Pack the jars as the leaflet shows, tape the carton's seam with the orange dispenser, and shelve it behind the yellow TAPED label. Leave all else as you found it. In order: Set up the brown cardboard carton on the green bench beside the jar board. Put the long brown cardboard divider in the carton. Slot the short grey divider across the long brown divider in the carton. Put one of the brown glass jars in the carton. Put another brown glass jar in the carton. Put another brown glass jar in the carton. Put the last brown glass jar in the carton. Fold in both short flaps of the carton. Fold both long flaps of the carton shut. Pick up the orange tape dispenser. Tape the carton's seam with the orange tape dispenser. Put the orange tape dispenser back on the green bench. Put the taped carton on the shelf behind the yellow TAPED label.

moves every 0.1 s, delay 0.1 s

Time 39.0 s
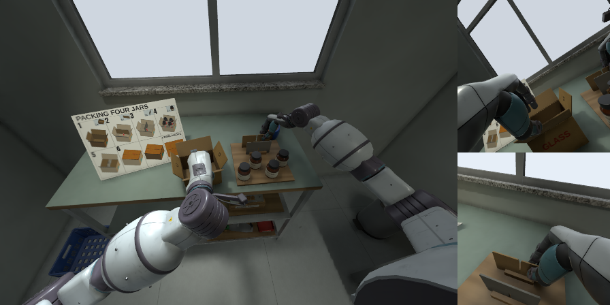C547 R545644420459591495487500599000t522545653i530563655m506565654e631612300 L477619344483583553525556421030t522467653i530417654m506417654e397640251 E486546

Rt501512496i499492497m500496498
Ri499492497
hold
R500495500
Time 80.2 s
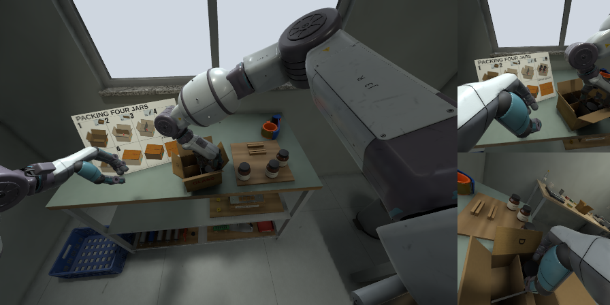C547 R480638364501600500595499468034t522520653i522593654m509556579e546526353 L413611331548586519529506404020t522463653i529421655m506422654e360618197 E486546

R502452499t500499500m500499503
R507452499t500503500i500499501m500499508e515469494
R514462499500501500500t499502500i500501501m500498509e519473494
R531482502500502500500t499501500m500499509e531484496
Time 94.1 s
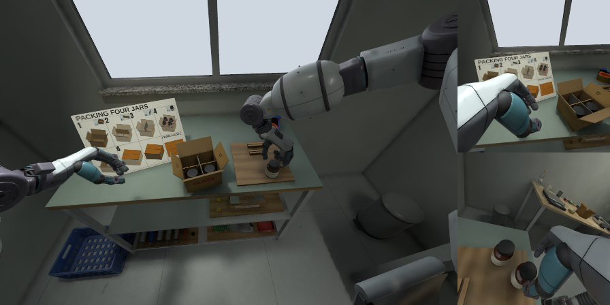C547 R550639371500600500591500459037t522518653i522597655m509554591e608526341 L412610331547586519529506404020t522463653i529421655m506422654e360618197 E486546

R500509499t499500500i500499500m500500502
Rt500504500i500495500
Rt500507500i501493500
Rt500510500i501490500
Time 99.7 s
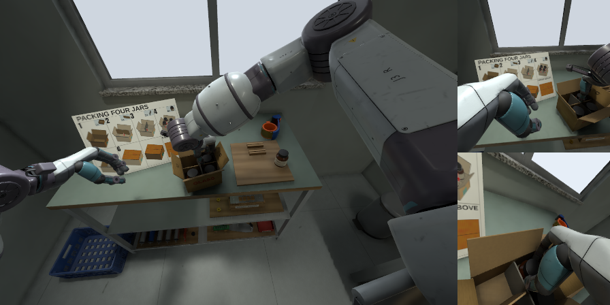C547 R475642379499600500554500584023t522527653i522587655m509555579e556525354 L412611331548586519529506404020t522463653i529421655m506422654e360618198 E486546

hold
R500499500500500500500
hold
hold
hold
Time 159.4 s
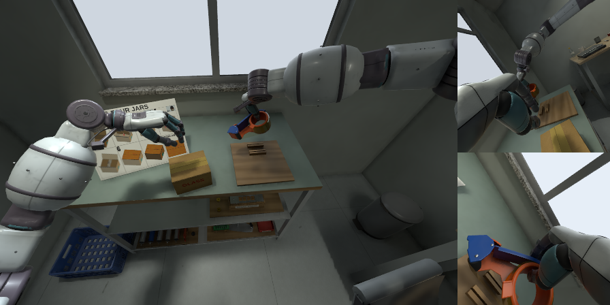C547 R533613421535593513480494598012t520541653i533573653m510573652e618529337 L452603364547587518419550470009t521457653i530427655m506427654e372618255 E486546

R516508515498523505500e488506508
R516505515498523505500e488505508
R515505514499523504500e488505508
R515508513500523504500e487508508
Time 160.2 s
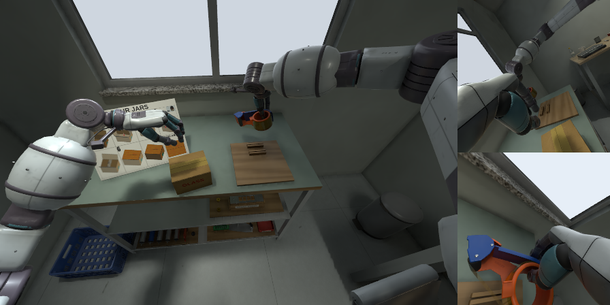C547 R545619431522597492544497590012t520541653i533573653m510573652e608534343 L452603364547587517419550470009t521457653i530427655m506427654e372618255 E486546

R513502513503523503500e487506506
R514507510503523503500e487508506
R514507510504523503500e488509506
R513504510504523503500e488508506
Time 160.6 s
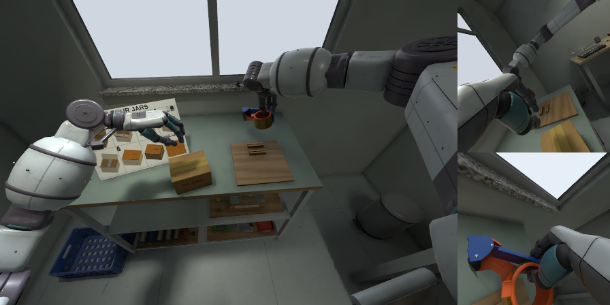C547 R551622436513599490572497569012t520541653i533573653m510572652e603538345 L452603364547586518419550470009t521457653i530427655m506427654e372618255 E486546

R513504509504523502500e486505506
R514504508504523502500e485502506
R513501508504524502500t504530488e485502506
R514503507504524502500e487507506
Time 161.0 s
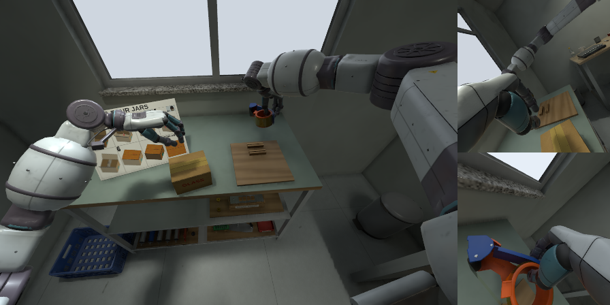C547 R557624441506600493593497537012t520541653i533573653m510572652e597540347 L452603364547586518419550470009t521457653i530427655m506427654e372618255 E486546

R514504506504523501500e488510505
R514501506504523501500e488508504
R514502505503523502500e486508504
R514505504502524501500e485511505
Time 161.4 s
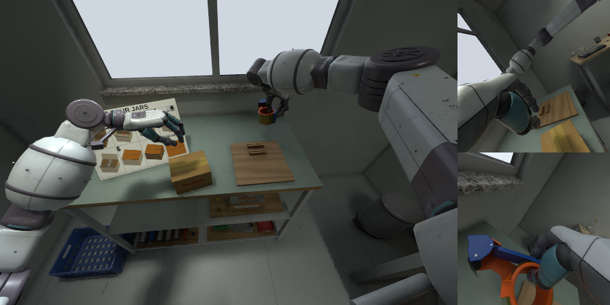C547 R562625443502600496600498507012t521541653i533573653m510572652e592544349 L452603364547586518419550470009t521457653i530427655m506427654e372618255 E486546

R514504504502524501500e484511505
R512508504502522501500e483513505
R511512504502518500500e484513503
R509521502502513500500e486516503
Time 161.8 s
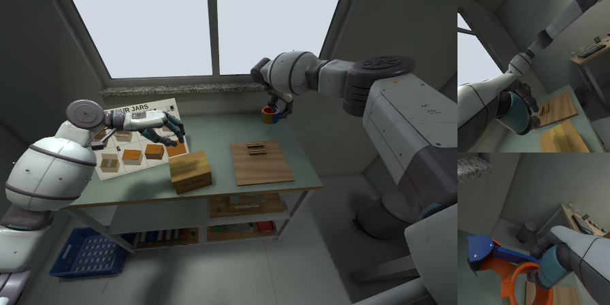C547 R567627445499600499596501474012t521541653i533573653m510572652e585549351 L452602364547586518419550470009t521457653i530427655m506427654e372618255 E486546

R505530500501507500500e490519501
R502533501e491518500
R501539500t505531488e490521500
R502538499e491521500
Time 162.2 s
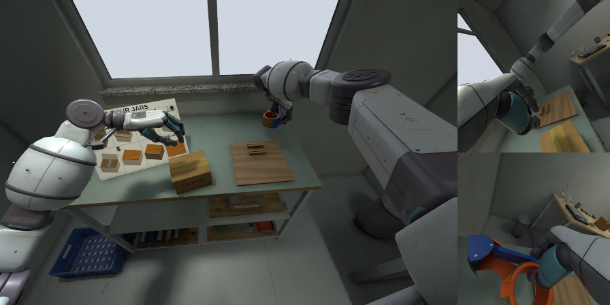C547 R569641446499600500594501465012t521541653i533573653m510572652e580558352 L452603364547587518419550470009t521457653i530427655m506427654e372618255 E486546

R500522500
R500507500
hold
hold
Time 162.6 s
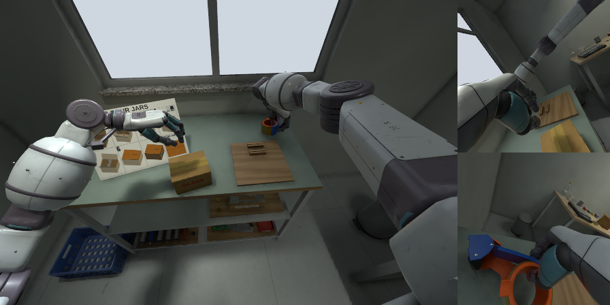C547 R569649446499600500594501465012t521540653i533573653m510572652e578561351 L452603364547586518419550470009t521457653i530427655m506427654e372618255 E486546

R501504498503500502500
R501507497506500503500
R503509495507500504500
R502508495506500504500
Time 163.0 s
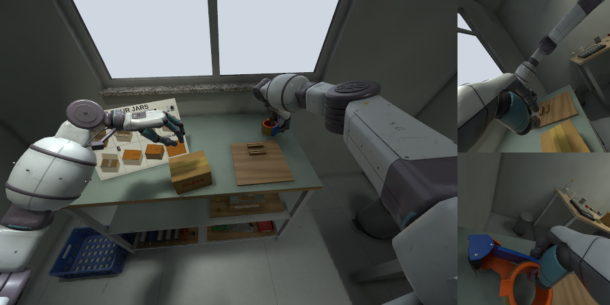C547 R570652445496600506594506466012t521540653i533573653m510572652e585561350 L452603364547586518419550470009t521457653i530427655m506427654e372618255 E486546

R502507496
R499506498
R499505500501501501500
R500505501t503524492i498489496m498489496
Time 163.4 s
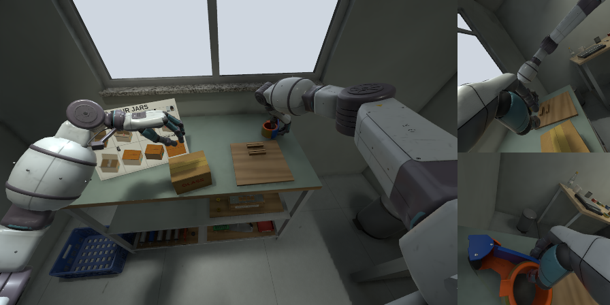C547 R570655444494599509594509466012t521540653i533573653m510572652e588562349 L452603364547586518419550470009t521457653i530427655m506427654e372618255 E486546

R501503500500500500500t501508498i499496499m499496499
Rt500499500i500501500m501500500
Rm501501500
Ri500501500m501501500
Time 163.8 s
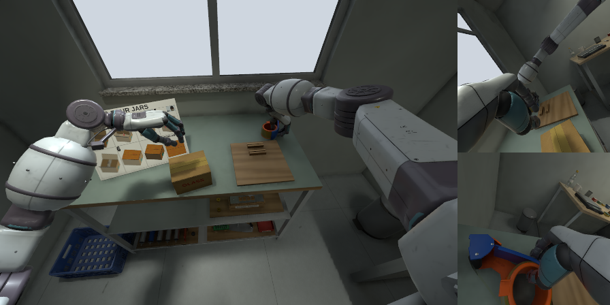C547 R570656444494599509593509465016t522537653i533575654m510573653e588562349 L452603364547586518419550470009t521457653i530427655m506427654e372618255 E486546

Rt500501500i500501500m500501500
Rt500499499i500503499m500503499
Rt500495499i500507500m500508500
Rt500491499i500513500m499513501
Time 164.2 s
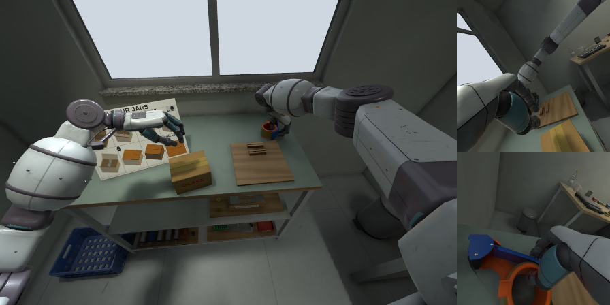C547 R570656444494599509593509465021t522535653i533578654m510576653e588562349 L452603364547586518419550470009t521457653i530427655m506427654e372618255 E486546

Rt500488499i500515501m499516501
Rt500491500m499511501
Ri500504501
Rt500499501m500501501
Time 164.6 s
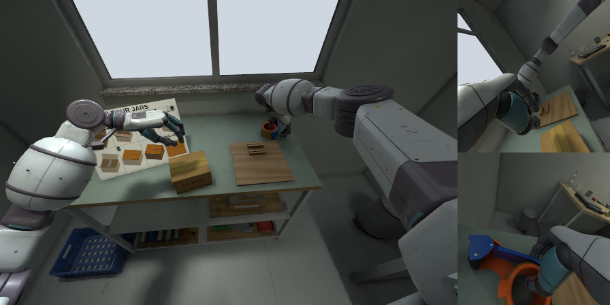C547 R570656444494599509593509465048t521524652i533593654m509592654e588562349 L452603364547586518419550470009t521457653i530427655m506427654e372618255 E486546

Ri500499500
hold
hold
R500485500
R500470499
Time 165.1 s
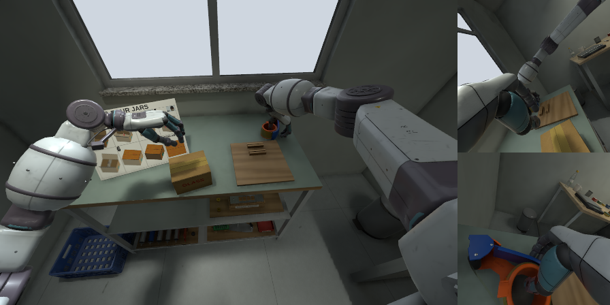C547 R570654444494599509593509465048t521523653i533592655m509593655e589561349 L452603364547586518419550470009t521457653i530427655m506427654e372618255 E486546

R500454500e513473499
R500449500e511470499
R500442500e511469498
R500444499e510473497
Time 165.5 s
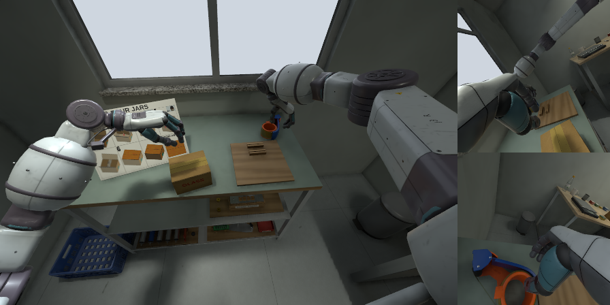C547 R570633444494599510593509465048t521523653i533592655m509593655e595550348 L452603364547586518419550470009t521457653i530427655m506427654e372618255 E486546

R499463500e505483499
R500488500e501494500
hold
hold
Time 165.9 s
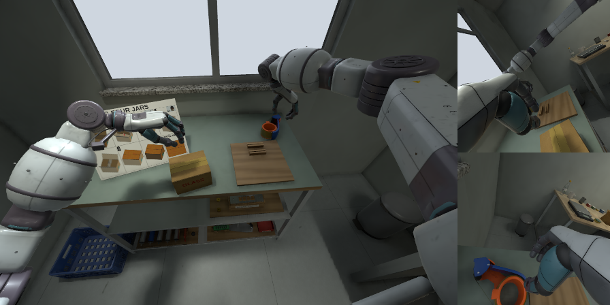C547 R570624444494599509593509465048t521523653i533592655m509593655e596545348 L452603364547586518419550470009t521457653i530427655m506427654e372618255 E486546

hold
hold
hold
R500500499
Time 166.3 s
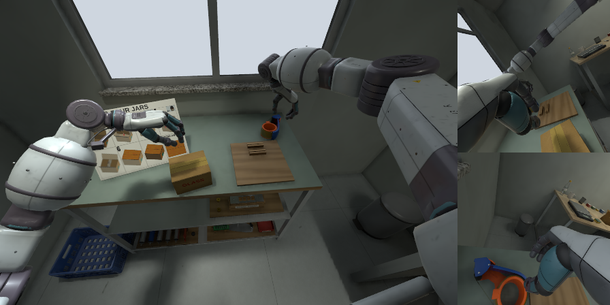C547 R570624444494599509593509465048t521523653i533592655m509593655e596545348 L452603364547586518419550470009t521457653i530427655m506427654e372618255 E486546

hold
hold
hold
Lt501500500i500499500
Lt518493499i501483503m500493503
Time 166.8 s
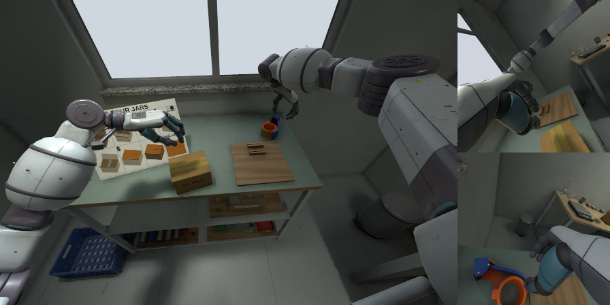C547 R570624443494599509593509465048t521523653i533592655m509593655e596545348 L452603364547586518419550470009t521457653i530427655m506427654e372618255 E486546

Lt547474489i503446498m499473507
Lt560454471i505419482m499430502
Lt545439454i506420468m500402478
Lt508436446i504451472m501413464
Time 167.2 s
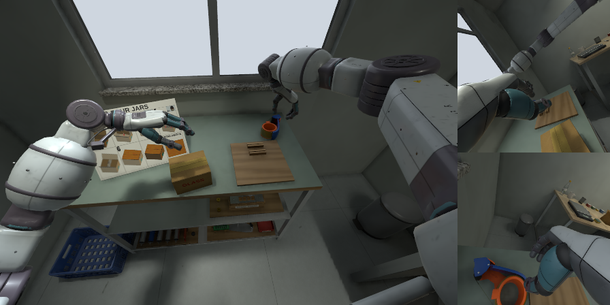C547 R570624443494599509593509465048t521523653i533592655m509593655e596545348 L452603364547586518419550470044t588405619i536340635m505342651e372618255 E486546

Lt489456463i502479484
Lt487478482i501490490m501483484
Lt492493494i501493492m501496495
Ri500501500 Lt497498499
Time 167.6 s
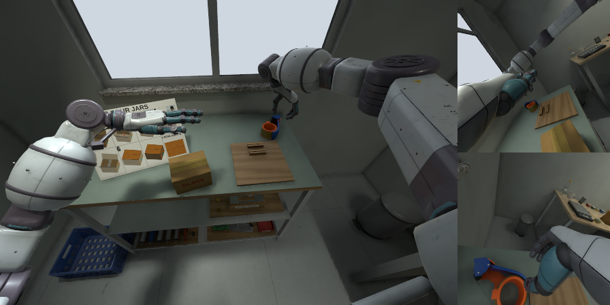C547 R570624443494599509593509465048t521523653i533592655m509593655e596545348 L452603364547586518419550470034t573372591i537324621m506311626e372618255 E486546

Rt519508501i501513501m500505501 Lm500499499
Rt551533491i503540496m500525504
Rt565559472i504567479m499567493
Rt547577452i503564471m497585475
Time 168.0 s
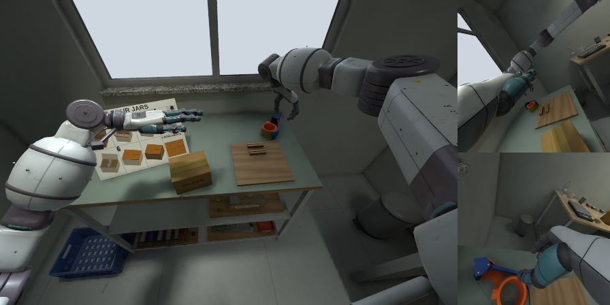C547 R570624443494599509593509465055t569550647i536630651m509620659e596545348 L452603364547586518419550470034t573372592i538323619m506310626e372618255 E486546

Rt503579443i501543473m497567470
Rt483553461i500520482m498533477
Rt487523482i500509491m499510490
Rt490506498i500505494m500504495
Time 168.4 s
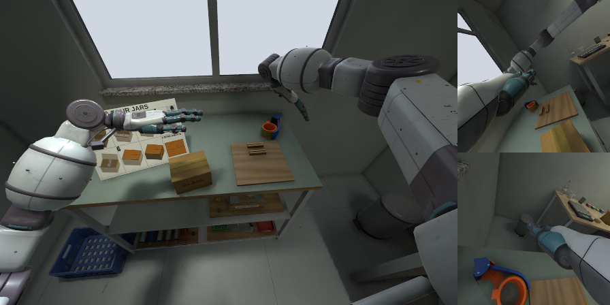C547 R570624443494599509593509465034t576626592i537674622m507687629e596545348 L452603364547586518419550470034t573372592i538323619m506311626e372618255 E486546

R497499498500499501500t498501500 L500499499499499499500
R484495485503494508500t495501501 L499496494496494495500
R470490470506489515500t498501500 L498492488492487491500
R464486460507486519500e555493473 L498489483489484489500
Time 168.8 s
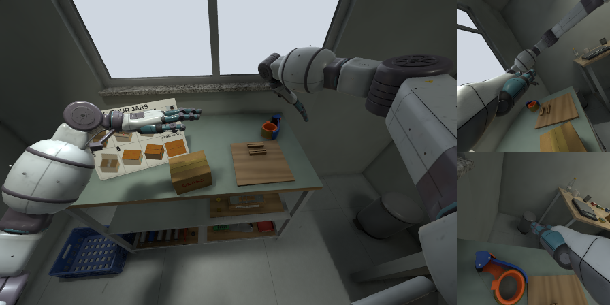C547 R563622437483598512594519473035t573627593i537677619m507689626e607544343 L452601361551584517426553459034t573372592i538323619m506311626e371619249 E486546

R462486457507485520500e550496472 L498488482488484488500
R462488457506484521500t500500499e547500470 L497491485488485487500
R461491457506484521500t501500499e544504470 L497494488488485486500
R462492458506484521500t499500500e539506471 L497496490487486485500
